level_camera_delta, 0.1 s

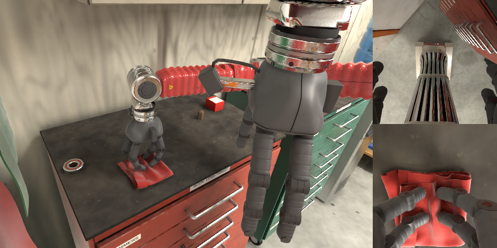R -84 461 525, -1 100 -1, 80 1 60, 13, tips 19 -19 145, 18 10 144, -18 11 144, -18 -16 145. L 110 213 227, 0 100 0, 14 0 99, 126, tips 18 74 147, 18 -74 147, -18 -74 147, -18 74 147. Camera 479, 4 53 85, 100 -7 0

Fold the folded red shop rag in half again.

R500501500497500504505t500497501i500505502m500505502r500496501 L501500500500500500500
